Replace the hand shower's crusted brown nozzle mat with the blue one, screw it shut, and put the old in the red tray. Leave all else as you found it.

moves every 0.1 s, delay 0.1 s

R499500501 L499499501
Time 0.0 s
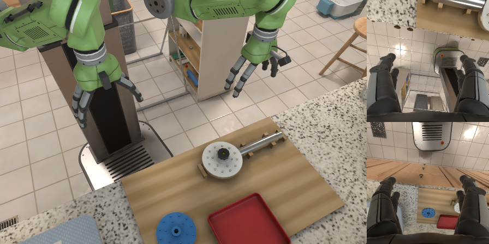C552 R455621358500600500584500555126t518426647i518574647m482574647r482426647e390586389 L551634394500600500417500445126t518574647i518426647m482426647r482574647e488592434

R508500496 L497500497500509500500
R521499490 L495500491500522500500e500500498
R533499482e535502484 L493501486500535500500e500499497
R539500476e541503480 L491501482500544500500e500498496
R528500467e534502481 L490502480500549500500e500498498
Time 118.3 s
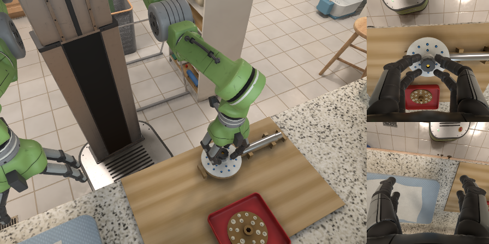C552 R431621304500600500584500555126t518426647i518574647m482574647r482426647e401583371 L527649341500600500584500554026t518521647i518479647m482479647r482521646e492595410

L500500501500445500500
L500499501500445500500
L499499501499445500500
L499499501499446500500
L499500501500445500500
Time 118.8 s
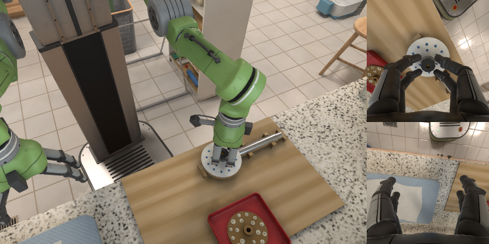C552 R431621304500600500584500555126t518426647i518574647m482574647r482426647e401583371 L527649341500600500499500600026t518521647i518479647m482479647r482521646e492591410

L500499501500445500500e501494499
L500499501500445500500
L500500501500445500500
L500499501500445500500
L499499501500446500500
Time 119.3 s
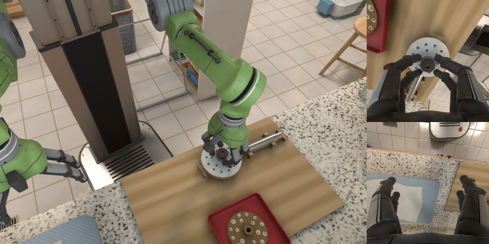C552 R432621304500600500584500555126t518426647i518574647m482574647r482426647e401583371 L527649341500600500415500552026t518521647i518479647m482479647r482521646e492587410

L499499501500445500500
L499500501500447499500e500495500
L500499501500454499500
L500499501499464500500
L500499501499480500500
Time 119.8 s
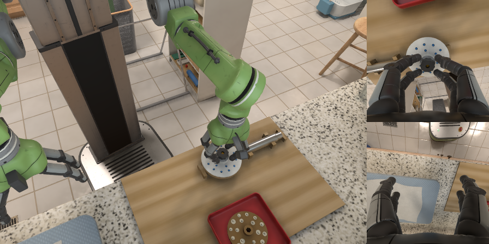C552 R431621304500600500584500555126t518426647i518574647m482574647r482426647e401583371 L527649341500600500405500468026t518521647i518479647m482479647r482521646e492583410

L499500501500493500500
hold
hold
L500499501t500497500i500503500m500503500r500498500
L500499501500501500500t500495500i500505500m500505500r500496500
Li500505500m500506500
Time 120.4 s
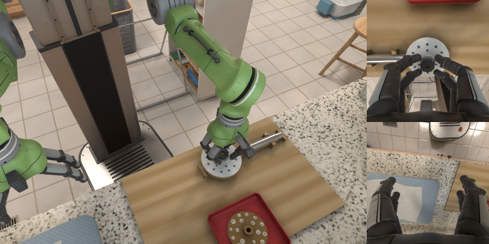C552 R431621304500600500584500555126t518426647i518574647m482574647r482426647e401583371 L527649341500600500407500462023t518519647i518480647m482481647r482520646e492583410

L500499501500501500500t500495500i500505500m500506500r500496500
Lt500495500i500505500m500506500r500496500
L499499501500501500500t500495500i500505500m500506500r500496500
L499500501500502500500t500495500i500505500m500506500r500496500
Lt500495500i500505500m500501499r500496500
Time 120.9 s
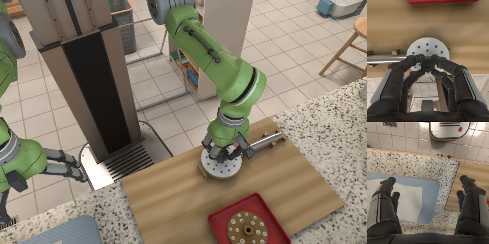C552 R432621304500600500584500555126t518426647i518574647m482574647r482426647e401583371 L527649341500600500407500464009t518512647i518487647m482488647r482514646e492583410

L500500501500502500500t500501500i500501500r500496500
L499500501500504500500m500500499r500496500
L499500501500511500500t500498499i500503499m500502499r500499500
L500500501500519500500t500491497i500512495m500511496r500491496
L500500501500532500500t500486495i500519492m500518493r500485493
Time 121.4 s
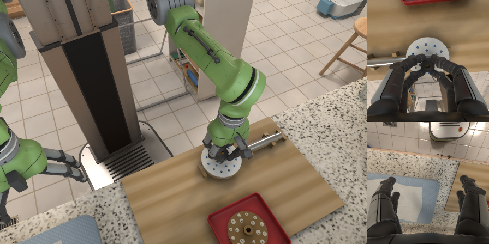C552 R431621304500600500584500555126t518426647i518574647m482574647r482426647e401583371 L527649341500600500403500476008t518511647i518488647m482488647r482512647e492584410

L500500501500544500500i500519491m500517492r500484492
L499499501499549500500t500489495i500518492m500515493r500483492
L499499501499550500500t499488495i500519491m500516492r500484493e500509500
L499499501500550500500t499487493i500521489m500518490r500483491
L499499500500550500500t499486493i500522489m500519490r500482491
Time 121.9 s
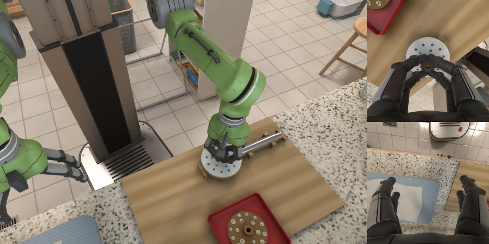C552 R432622304500600500583500555126t518426647i518574647m482574647r482426647e401584371 L527650341500600500416500554000t520505646i518492646m482494645r482507645e492588411

L499499500500550500500m500519490
L499498501500550500500
L499498501500551500500
Re501499499 L499499501500551500500e501510498
L499499501500550499500
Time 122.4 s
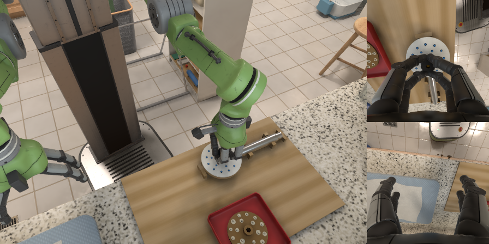C552 R432621304500600500584500555126t518426647i518574647m482574647r482426647e401583371 L527650341500600500492500600000t520505645i518492646m482496644r482506644e492591410

L499499501500550499500
L499499501500550500500
L499499501500550500500
L499499501500550499500
L499499501500549499500
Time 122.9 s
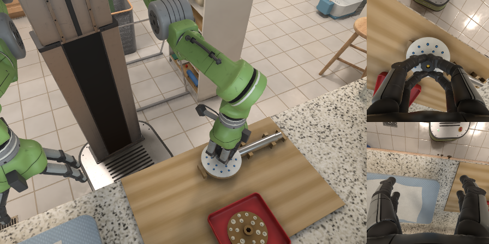C552 R432621304500600500584500555126t518426647i518574647m482574647r482426647e401583371 L527650341500600500575500566000t520505645i518492646m482496644r482506644e492595410

L499498502500543500500
L499498502500535500500
L500499501500520500500
Lt498489495i500519491m500514493r500486493
L500498501499501500500t498491496i500516493m500510495r500489495
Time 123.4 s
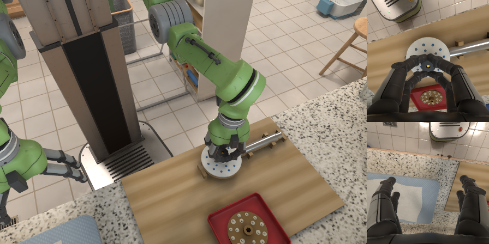C552 R432621304500600500584500555126t518426647i518574647m482574647r482426647e401583371 L527650341500600500599500513000t520504645i518493646m482497644r482506644e492596410

Lm500511495
Lr500488495
L500499501500500499500i500517492
hold
L499499501500506500500
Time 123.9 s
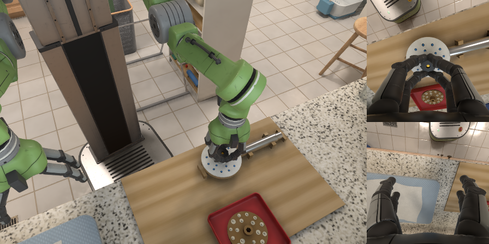C552 R431621304500600500584500555126t518426647i518574647m482574647r482426647e401583371 L527650341500600500599500512000t520504646i518492646m482496645r482506645e492597410

L500499501500517500500
L500499501500530500500
L500499502500540500500
L500499501500545500500m500512494
L500499501500547500500
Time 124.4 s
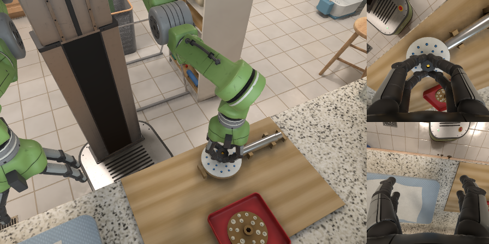C552 R431621304500600500584500555126t518426647i518574647m482574647r482426647e401583371 L527650341500600500594500465000t520504646i518492646m482496645r482506645e492598409

L500499501499537500500t498489495i500520491m500514493r500485493
L500499501499519500500t498491496i500518492m500511494r500487494
Lt498491495i500519491m500512493r500486493
Lt498491495i500522489m500514492r500483492
Lt498489494i500524488m500516491r500481490
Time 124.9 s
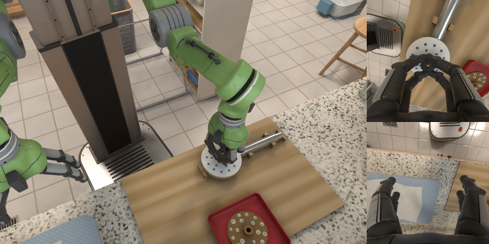C552 R431621304500600500584500555126t518426647i518574647m482574647r482426647e401583371 L527650341500600500571500430000t520502645i518492647m482498644r482507645e492600409

Lt499494495i500519490m500511493r500486492
Lt499512501i500499498m500491500r500504499
Lt499531503i500476501m500469503r500526502
Lt499536503i500468501m500463503r500533502
Lt499533500i500465499m500460501r500533501
Lt499516499i500481499m500479500r500518500
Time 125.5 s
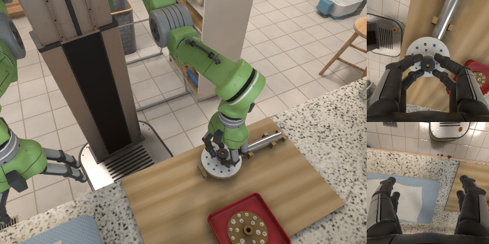C552 R431621304500600500584500555126t518426647i518574647m482574647r482426647e401583371 L527649341500600500571500430046t520532648i518470648m482471647r482530647e492599409

Lt499505499i500493499m500492499r500506499
Li500501500
L499493501499500499500m500502500r500499500
L499483502497500498500t500499500
L498474505494498498500e496500508
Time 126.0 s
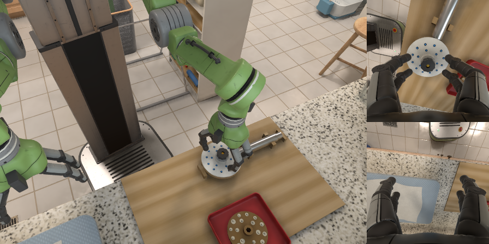C552 R432621304500600500584500555126t518426647i518574647m482574647r482426647e401583371 L527648341501600499571498429067t519542646i518459646m482458646r482541646e492599411

L496470510493494497500e493501515
L493472515492491497500e490502520
L490476519492488498500
L489481521492486499500
L489482521492485499500
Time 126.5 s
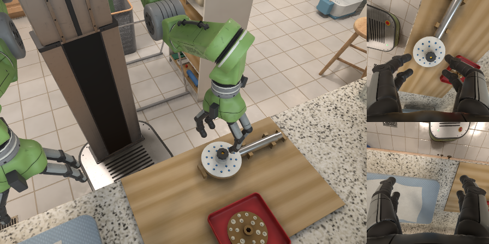C552 R431621304500600500584500555126t518426647i518574647m482574647r482426647e401583371 L524634347507599485580485442066t519541646i518459646m482459646r482541646e486600423

L491484519493487500500
L493488515495489500500
L495492510497493500500
hold
hold
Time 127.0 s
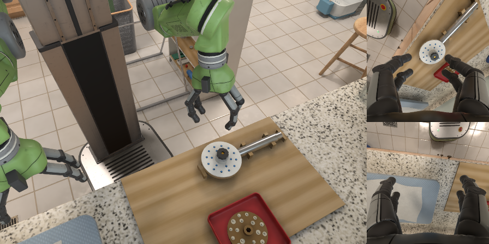C552 R431621304500600500584500555126t518426647i518574647m482574647r482426647e401583371 L520627355512596477589479460066t519541646i518459646m482459646r482541646e482601431

hold
hold
hold
hold
hold
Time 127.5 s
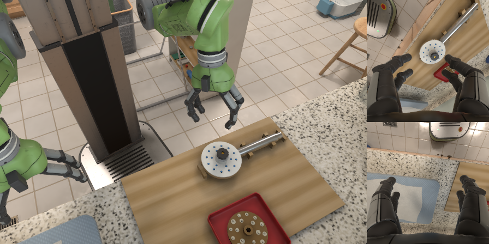C552 R432621304500600500584500555126t518426647i518574647m482574647r482426647e401583371 L520627355512597477589480460066t519541646i518459646m482459646r482541646e482601431

hold
hold
hold
hold
hold
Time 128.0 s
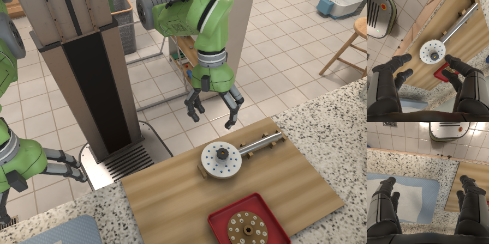C552 R432621304500600500584500555126t518426647i518574647m482574647r482426647e401583371 L520627355512597477589480460066t519541646i518459646m482459646r482541646e482601431

done
